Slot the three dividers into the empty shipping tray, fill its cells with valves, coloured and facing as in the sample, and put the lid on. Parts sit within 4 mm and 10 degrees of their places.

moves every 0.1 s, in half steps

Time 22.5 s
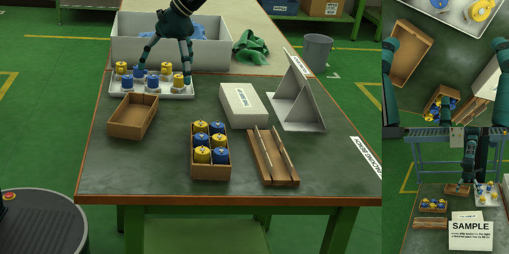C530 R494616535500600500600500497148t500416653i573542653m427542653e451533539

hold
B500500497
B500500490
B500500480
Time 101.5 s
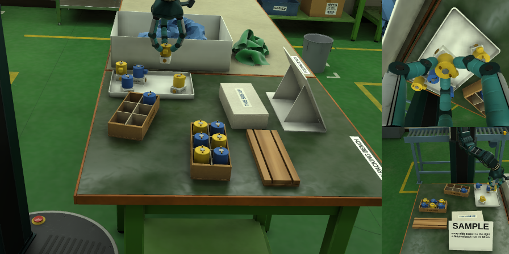C530 R487616579500600500523500403028t500477652i520511652m481511652e436559526

R496492485500462500500i483492492m516492492
R496496485500462500500i483492492m516492492
R496498485500462500500i483492492m516492492
R493498485500462500500i483492492m516492492
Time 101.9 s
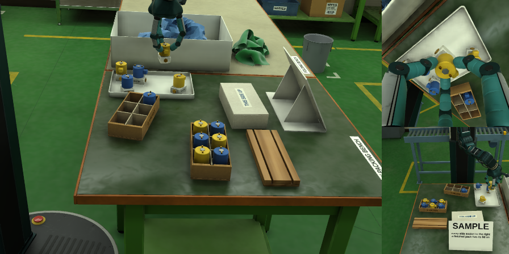C530 R486615576501600500550500414028t500477652i520511652m481511652e438558526

R491500486502462499500i483492492m516492492
R491500486502462496500i483492492m516492492
R493498488504462492500i483492492m516492492
R493498488505464491500i482492492m516492492
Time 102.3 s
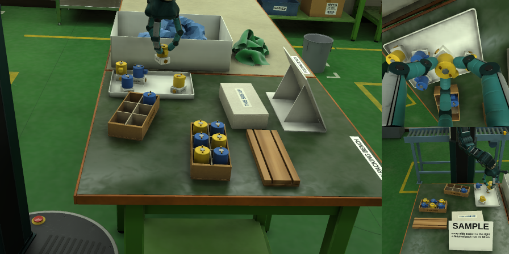C530 R485615573504600503573499432028t500477652i520511652m481511652e438558526

R491500486505464491500i482492492m516492492
R491500486505466488500i482492492m516492492
R493500488506466485500i482492491m516492492
R493502488507466484500i482493491m516492492
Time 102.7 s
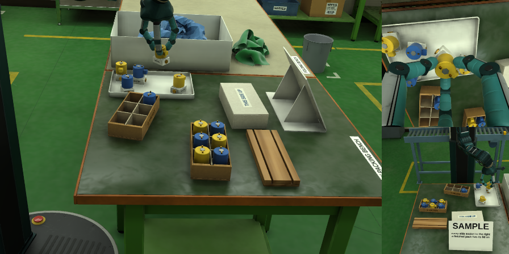C530 R483615571512599510588494453028t500477652i520511652m481511652e435559523

R491500489506468482500i482493491m516492492
R490500488506470479500i482493491m516492492
R491500489505468478500i482493492m516492493
R491500489503468479500i482493492m516492493
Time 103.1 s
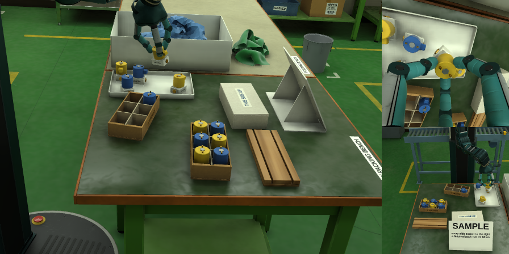C530 R482615569523595519595482475028t500477652i520511652m481511652e428561520

R493500488503470479500i482493491m516492492
R491502486501470479500i482493492m516492492
R491500486498468478500i482493492m516492492
R491498486496468480500i482493492m516493492
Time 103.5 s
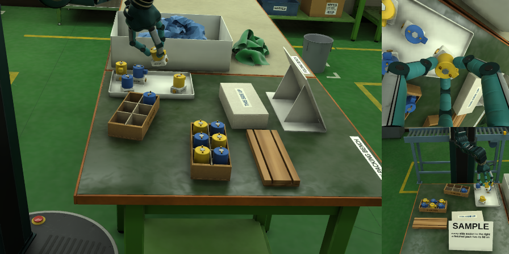C530 R480615566533591527594467497028t500477652i520511652m481511652e422562516

R490500485493468480500i482493492m516493492
R490502485492468481500i482494492m516493492
R490502485490468482500i482494491m516493492
R492500484489468483500i482494491m516493492
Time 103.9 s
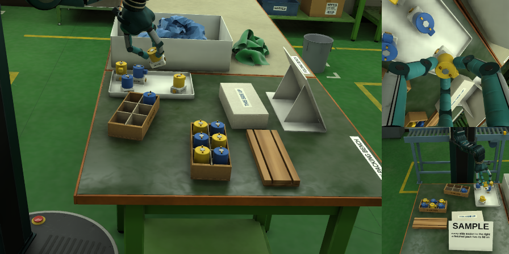C530 R478615563539587531586454522028t500477652i520511652m481511652e416563513

R492500484487468485500i482494491m516493492
R490502485484468484500i482494492m516493492
R490500485484468484500i482494492m516493492
R490498482484468487500i482494492m516493492
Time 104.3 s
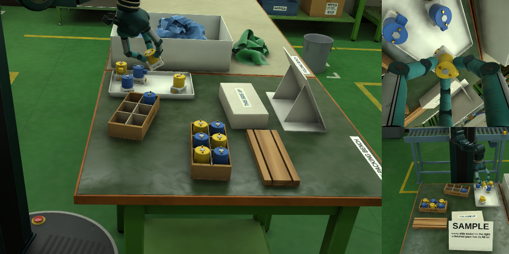C530 R476616560541586531572448546028t500477652i520511652m481511652e413563510

R491498479483470488500i482494491m516493492
R491500479481470487500i482494492m516493492
R491500479480468488500i482494492m516493492
R491500476480468491500i481494492m516493492
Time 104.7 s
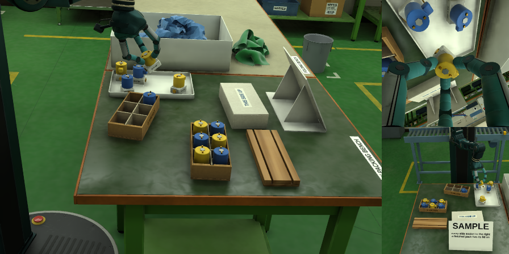C530 R474616555541586530553451569028t500477652i520511652m481511652e410563508

R492500475479470494500i481494492m516493492
R492502475479470494500i481494492m516493492
R492502475478470495500i481494492m516493492
R494500474477470498500i481494491m517493492
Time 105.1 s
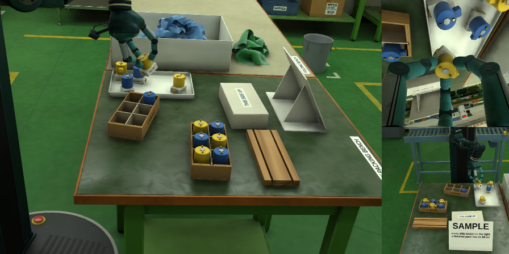C530 R472616549539589525533461586028t500477652i520511652m481511652e408563506

R493498472477470501500i481494491m517493492
R493500470478470502500i481494491m517493492
R494500468478470505500i481495492m517493492
R496500467478472508500i481495492m517493492
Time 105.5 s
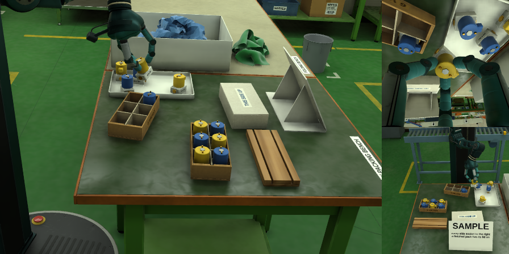C530 R471616543532593518513477596028t500477652i520511652m481511652e406563505

R496502461477474514500i481495492m517493492
R497504456477476516500i481495491m517493492
R497508453481480521500i481495491m517493492
R497514456484484524500i481495491m517493492
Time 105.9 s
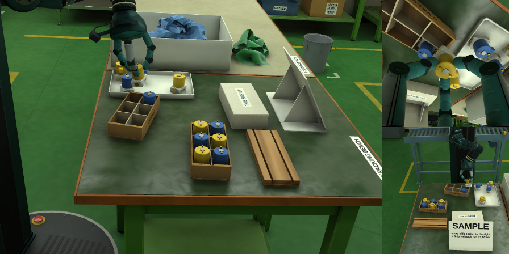C530 R470617533517598508496492600028t500477652i520511652m481511652e407563506

R499516464486486524500i481495492m517493492
R499516477489490522500i481495492m517493492
R500516487492496515500i481495492m517493492
R499516496495500507500i481495492m517493492
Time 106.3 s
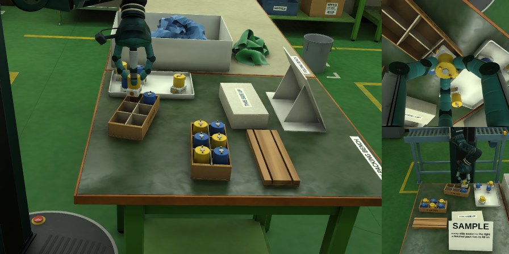C530 R469621527501600501490500599028t500477652i520511652m481511652e411563509

R499510498i481495492m517493492
R500502500500500500500i481495491m517493492
Ri481495491m517493492
Ri481495491m517493492
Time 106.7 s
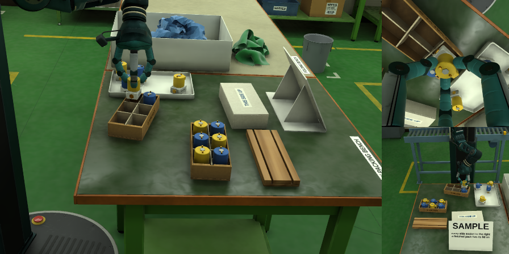C530 R469623527500600500490500599028t500477652i520511652m481511652e411563510

Ri481495492m517493492
R500500503i481495492m517493492
R498500504i481495492m517493492
R498502504i481495491m517493492
R500504503i481495491m517493492
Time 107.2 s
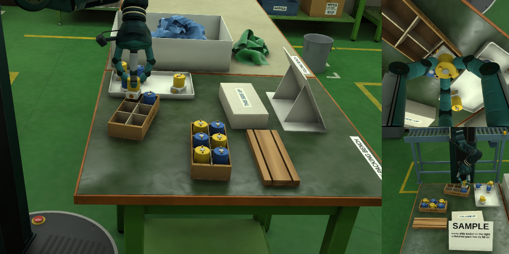C530 R469623528500600500490500599028t500477652i520511652m481511652e412563510

R501506502t500512495i481495491m517493492
R500506500i481495491m517493492
R499506498i481495492m517493492
R499506498i481496492m517493492
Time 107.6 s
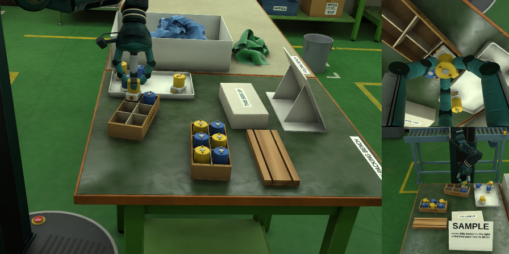C530 R469624528500600500490500599028t500477652i520511652m481511652e412563510

R500508500i481496491m517493492
R500508500i481496491m517493492
R501508502i481496491m517493492
R500508500i481496492m517493492
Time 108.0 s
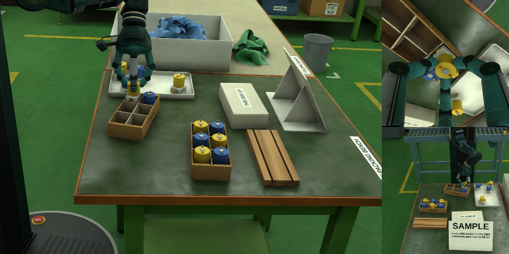C530 R469626528500600500490500599028t500477652i520511652m481511652e412563510

R500510500i481496492m517493492
R500512500i481496492m517493492
R500510500i481496492m517493492
R500510500i480496492m517493492
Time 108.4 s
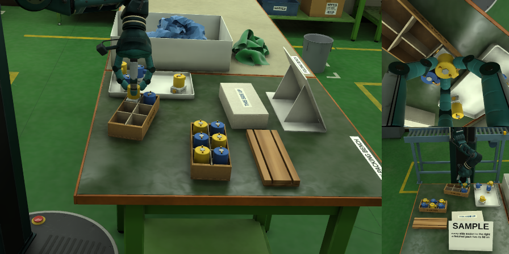C530 R469629528500600500490500599028t500477652i520511652m481511652e412563510

R502510499i480496492m517493492
R502510499i480496492m517493492
R500510500i480496492m517493492
R500510500i480496491m517493492
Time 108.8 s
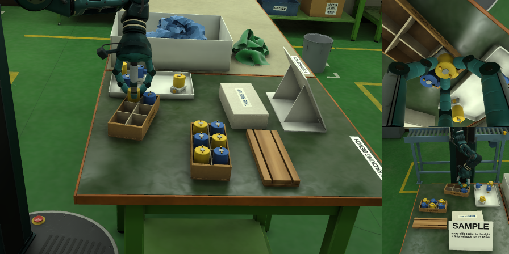C530 R469631528500600500490500599028t500477652i520511652m481511652e412563510

R500508500i480496491m517493492
R500506500i480496491m517493492
Ri480496492m517493492
Ri480496492m517493492
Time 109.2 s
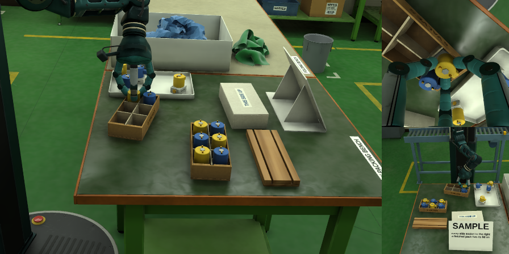C530 R469633528500600500490500599028t500477652i520511652m481511652e413563510

R499500498i480496491m517493492
Ri480496491m517493492
Ri480496491m517493492
Rt500506498i489497496m510496496
Rt500501500i499500500m501500500
Rt500499500i501500500m499500500
R500500500t500499500i501501500m499501500
Rt500498499i501501499m499501499
Rt500498500i502501500m498501500
